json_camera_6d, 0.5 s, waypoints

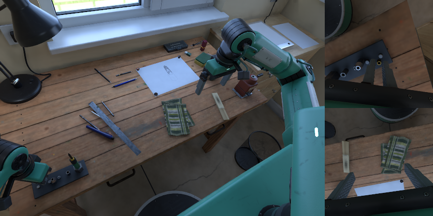R 181 -79 676, -14 58 80, -87 32 -38, 110. L -399 235 594, -14 58 80, -98 -17 -5, 16. Base. Camera 699, 14 -58 -80
{"right": {"position": [0.181, -0.079, 0.676], "rotation": [0.480, 0.747, -0.460, -0.866, 0.320, -0.385], "gripper": 0.110}, "left": {"position": [-0.399, 0.235, 0.594], "rotation": [-0.108, 0.794, -0.598, -0.984, -0.170, -0.048], "gripper": 0.016}, "base": [0.000, 0.000, 0.000]}

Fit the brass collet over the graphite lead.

{"right": {"position": [0.181, -0.079, 0.676], "rotation": [0.480, 0.746, -0.461, -0.866, 0.319, -0.385], "gripper": 0.110}, "left": {"position": [-0.400, 0.240, 0.600], "rotation": [-0.108, 0.795, -0.597, -0.984, -0.170, -0.048], "gripper": 0.016}, "base": [0.000, 0.000, -0.001]}
